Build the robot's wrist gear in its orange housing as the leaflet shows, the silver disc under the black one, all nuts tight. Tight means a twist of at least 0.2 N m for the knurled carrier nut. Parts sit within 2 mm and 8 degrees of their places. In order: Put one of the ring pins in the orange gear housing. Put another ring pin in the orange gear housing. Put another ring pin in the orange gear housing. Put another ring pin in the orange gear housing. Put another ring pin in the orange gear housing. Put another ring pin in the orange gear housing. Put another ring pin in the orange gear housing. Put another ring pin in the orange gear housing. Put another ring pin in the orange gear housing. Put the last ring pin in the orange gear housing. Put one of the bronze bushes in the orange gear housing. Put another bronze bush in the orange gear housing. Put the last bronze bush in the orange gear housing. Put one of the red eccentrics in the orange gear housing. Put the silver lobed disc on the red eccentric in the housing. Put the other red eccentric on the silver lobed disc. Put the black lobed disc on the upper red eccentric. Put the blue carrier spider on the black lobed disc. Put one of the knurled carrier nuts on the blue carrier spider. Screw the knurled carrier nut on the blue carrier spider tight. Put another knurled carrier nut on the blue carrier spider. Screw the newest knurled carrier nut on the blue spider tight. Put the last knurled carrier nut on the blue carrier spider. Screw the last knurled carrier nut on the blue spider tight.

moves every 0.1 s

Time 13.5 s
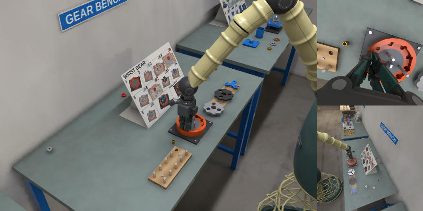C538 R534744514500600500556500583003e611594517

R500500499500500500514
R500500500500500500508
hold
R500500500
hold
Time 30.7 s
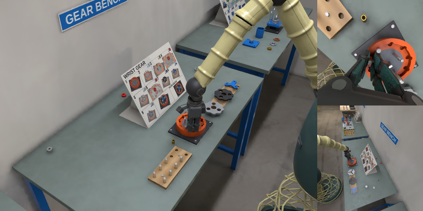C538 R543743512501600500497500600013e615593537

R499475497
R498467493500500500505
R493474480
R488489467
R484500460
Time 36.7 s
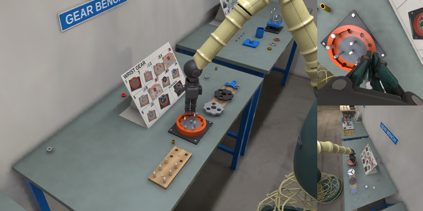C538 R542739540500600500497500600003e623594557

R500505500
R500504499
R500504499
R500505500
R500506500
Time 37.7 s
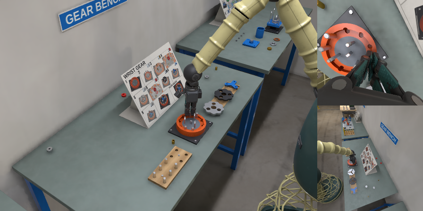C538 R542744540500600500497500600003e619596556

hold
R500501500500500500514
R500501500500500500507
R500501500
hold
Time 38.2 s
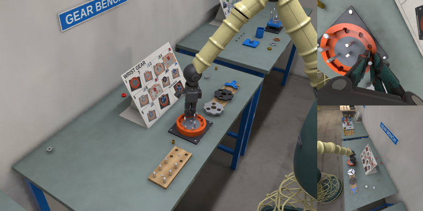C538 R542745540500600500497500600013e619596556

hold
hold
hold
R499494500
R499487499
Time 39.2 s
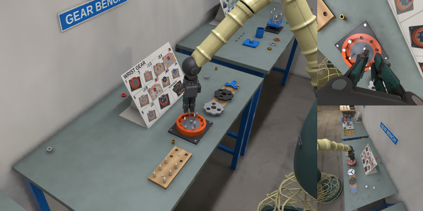C538 R538731531500600500488500599018e625592554

R483501461500491500500
R483503462500491500500
R484503461500490500500e480509486
R483503461500490500500
R483502461499491500500
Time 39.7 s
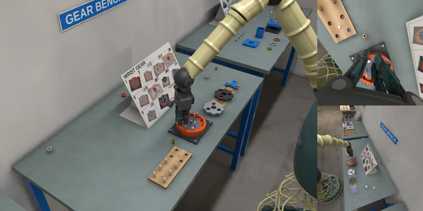C538 R528732510500600501471499596018e614596544

R484502461499491500500
R485502462500490501500
R485503461500490501500
R484503460499491500504
R483503461499491500500e482514484
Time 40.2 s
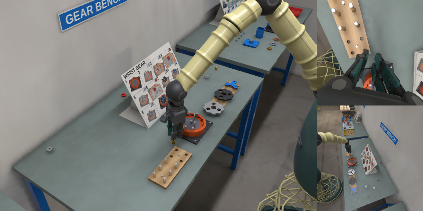C538 R519734488500600500454500589022e604601533

R483502461500490500500
R483501460500490501500
R484503461499491501500
R486512468499493500500
R489522476500494500500e481521487
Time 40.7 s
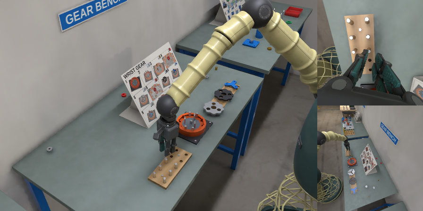C538 R510738469500600500440500580022e594610522

R493527487500496500503
R498526495499499501503
R501518500499500501497
R501511501
R500505500
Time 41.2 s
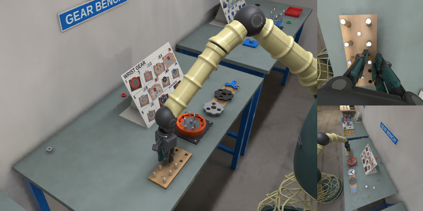C538 R509748466500600500438500579021e589617520

hold
hold
R500499500500500500479
hold
R500500500
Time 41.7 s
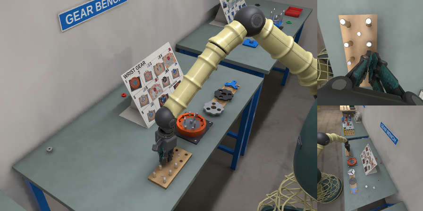C538 R509748466500600500438500579004e588617520

hold
hold
hold
R500494500
R500486500
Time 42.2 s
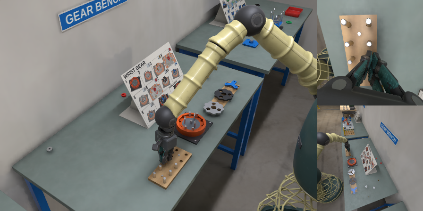C538 R510746467500600500438500579003e589616520

R500474500
R502466501
R508466509
R515474517
R522485525
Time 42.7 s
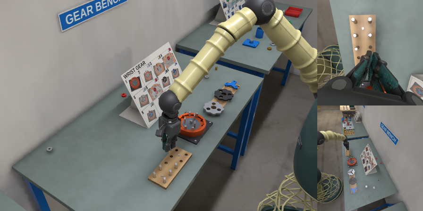C538 R514731472499600500438500579003e597607525

R526495530e519484525
R528499532
R527498533
R527498532
R527498532
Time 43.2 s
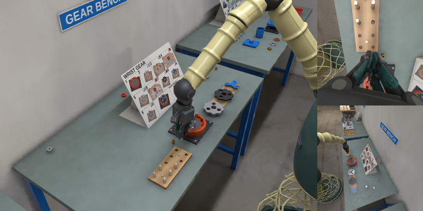C538 R529730489499600499438500579003e608599538

R528498532e522489524
R528498532
R527499532
R528500532
R528501531e523492523
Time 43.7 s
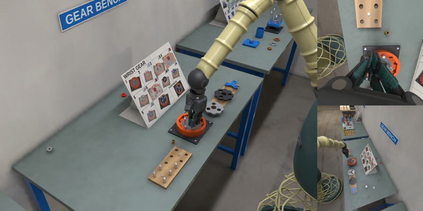C538 R544730507500600499438500579003e621593551

R526503529
R518511522
R508518511
R502517503
R500511500
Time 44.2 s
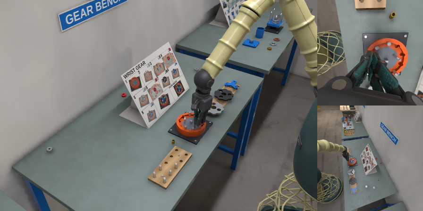C538 R551737514500600500438500579003e625593556

R501505500
hold
hold
hold
R500500499
R500502499
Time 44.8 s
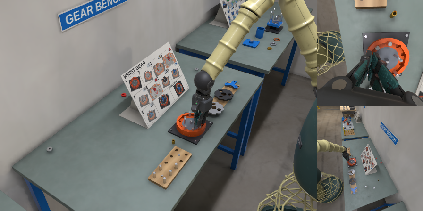C538 R551738515500600500438500579003e624593556

R500504499
R500505499
R500505499
R500505500
R500506500
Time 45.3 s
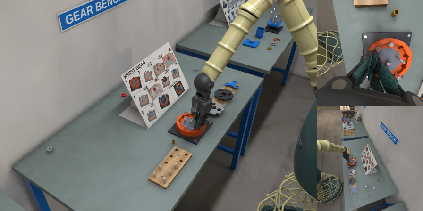C538 R551741514500600500438500579003e622594555

R500505500
R500505500
R500505499
R500505499e496503500
R500505500
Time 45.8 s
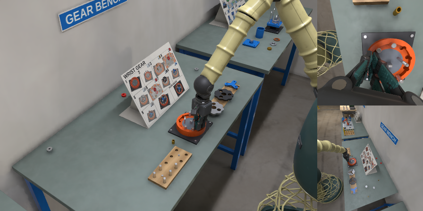C538 R551744514500600500438500579003e620595554

R500503500
hold
hold
R500500499500500500514
R500500499500500500507
hold
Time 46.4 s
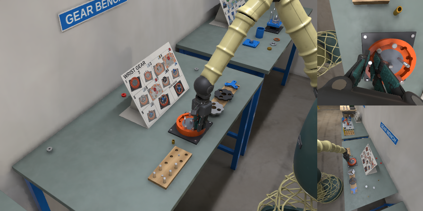C538 R551744514500600500438500579013e619596554

R500500500
hold
hold
hold
R500494500
R499487500
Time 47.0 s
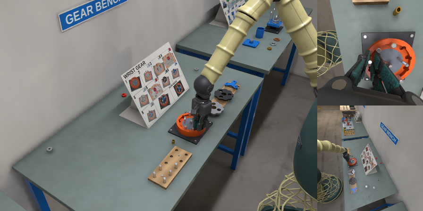C538 R551742515500600500438500579013e620595554

R499475498
R497467494500500500504
R490473483e506494495
R484488470
R479499463
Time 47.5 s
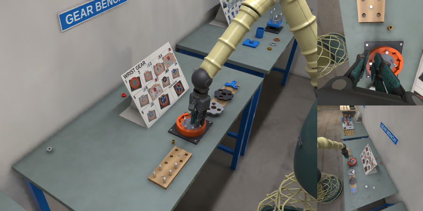C538 R546731505500600500438500579017e623592552

R479502462e478507475
R481502462
R481503463
R479504461
R478504461500500500505e479511475
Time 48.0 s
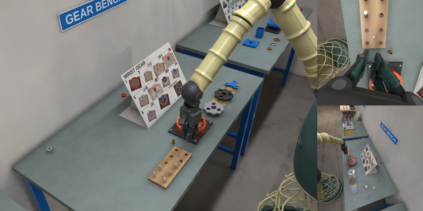C538 R534733485500600500438500579017e611596537

R479503462
R479503463
R479503462
R480505463
R482513468
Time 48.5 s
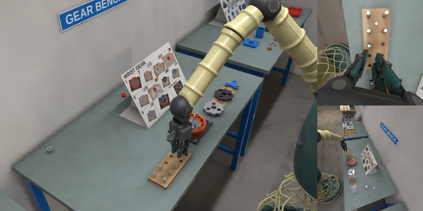C538 R523735464501600500438500579022e600603522

R486522475e481519482
R492526487499500501503
R497526496499500501503
R500518500500500501503
R501511500500500501496
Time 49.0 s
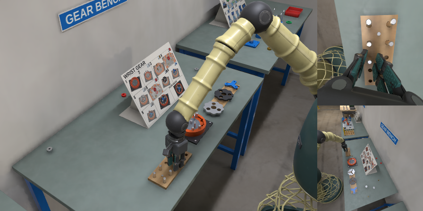C538 R520747459500600500438500579026e593611515

R501504500
hold
hold
R500500500500500500479
hold
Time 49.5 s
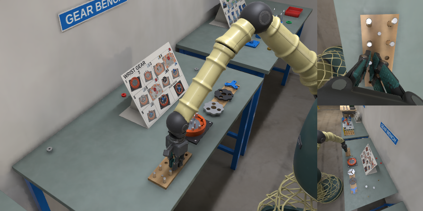C538 R520748459500600500438500579005e592612515

hold
hold
hold
hold
R500494500
R500486500
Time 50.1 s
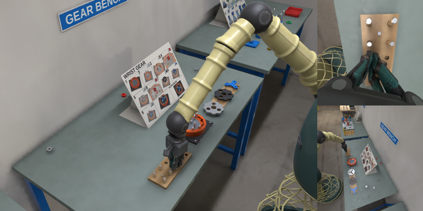C538 R520747459500600500438500579003e593611515

R500473500
R500463501
R501461507
R503466515e515485519
R505479528
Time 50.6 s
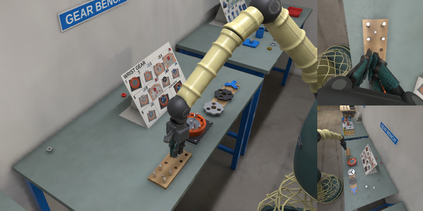C538 R521730463499600500438500579003e601603521

R506491538
R508498543
R507498544
R508499542e511496531
R508499543
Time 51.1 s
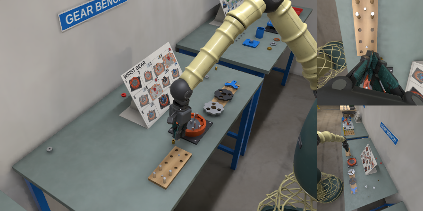C538 R525727485500600499438500579003e607599537

R507498544
R508498543
R508498542
R508499543e515500529
R507498544
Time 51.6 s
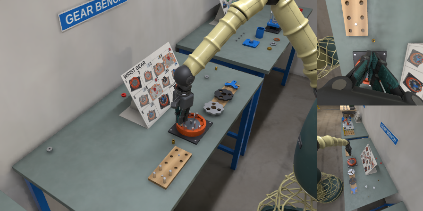C538 R529726509499600499438500579003e616598553

R507498544
R507498542
R506500541
R505506539e510506524
R505514533
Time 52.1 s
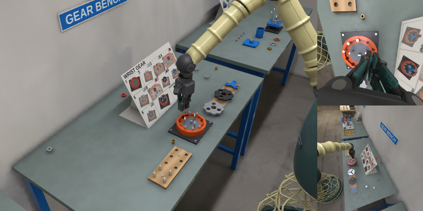C538 R532727532500600499438500579003e624599568

R504521520
R501523506
R500519499
R500512499
hold
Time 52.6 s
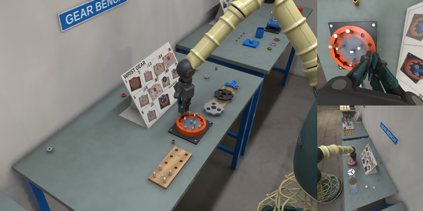C538 R533737537500600500438500579003e620603570

hold
R500500499
hold
hold
hold
hold
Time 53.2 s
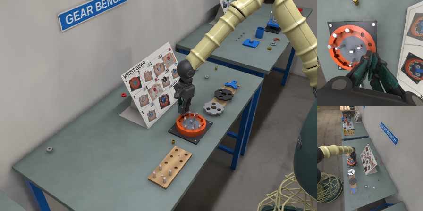C538 R533738537500600500438500579003e620603570

R500502500
R500504500
R500505500
R500505500
R500505500
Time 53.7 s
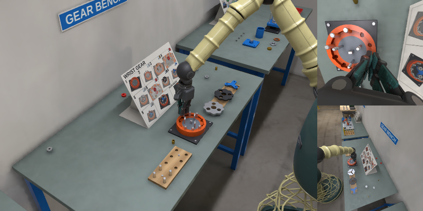C538 R533740537500600500438500579003e619604570

R500505499
R500505499
R500505500
R500505500e497504502
R500505499
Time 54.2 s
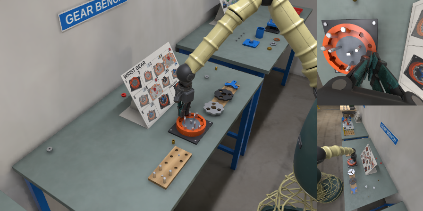C538 R533743537500600500438500579003e617605570

R500505499
R500503499
hold
hold
R500501500500500500514
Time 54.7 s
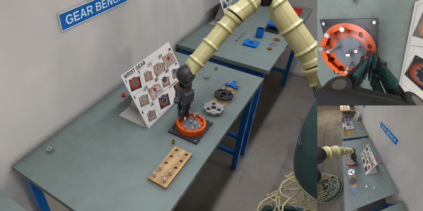C538 R533744537500600500438500579003e617606570

R500501500500500500507
hold
hold
hold
hold
R500493499
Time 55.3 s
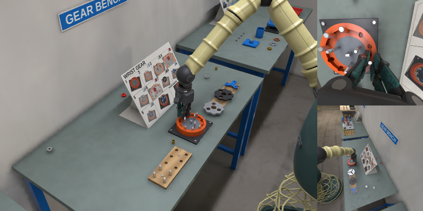C538 R533744537500600500438500579013e616606570

R500486499
R499474498
R497466494500499500504
R493474480500495500500e503494495
R488489466500492500500
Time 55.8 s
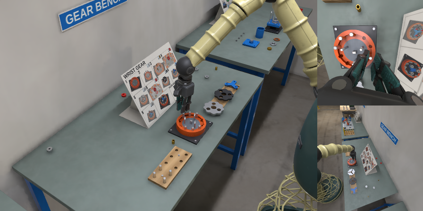C538 R532732533499600500436500577017e621602569

R484499459500491499500
R484502458500491499500
R485502457500491500500
R485502457500491501500e479508480
R485503457500490501500
